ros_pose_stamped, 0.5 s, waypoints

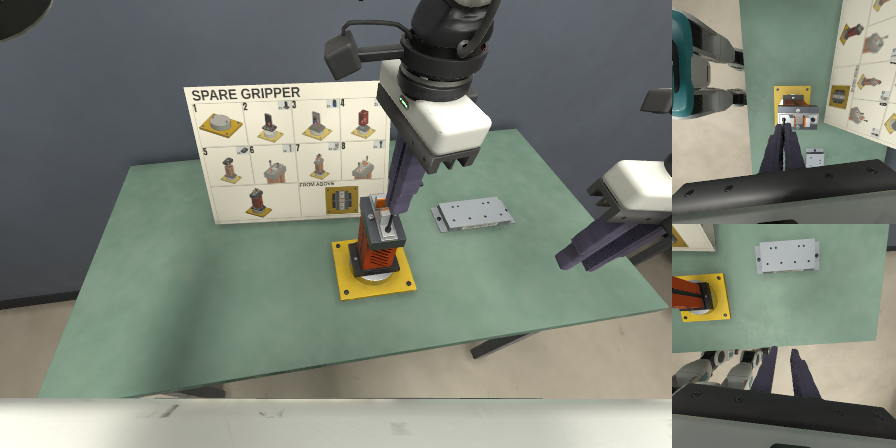R 335 -349 1003, 0 0 -100, -6 -100 0, 24. L 394 -85 1061, 0 1 -100, 96 29 1, 4. Base. Head 0 54. Camera 143 0 1358, 58 0 -81, 0 -100 0
right_pose: {position: {x: 0.3345, y: -0.3487, z: 1.0029}, orientation: {x: 1.000, y: -0.031, z: 0.002, w: 0.000}}
right_gripper: {position: 0.0245}
left_pose: {position: {x: 0.3943, y: -0.0851, z: 1.0608}, orientation: {x: -0.598, y: -0.802, z: -0.005, w: 0.001}}
left_gripper: {position: 0.0044}
base: {forward: 0.0000, left: 0.0000, turn_left: 0.000}
head: {pan: 0.001, tilt: 0.949}

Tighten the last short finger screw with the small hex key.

right_pose: {position: {x: 0.3348, y: -0.3477, z: 1.0030}, orientation: {x: 1.000, y: -0.027, z: -0.001, w: 0.001}}
left_pose: {position: {x: 0.3923, y: -0.0851, z: 1.0588}, orientation: {x: -0.925, y: -0.379, z: -0.002, w: -0.002}}
left_gripper: {position: 0.0004}
head: {pan: 0.002, tilt: 0.947}
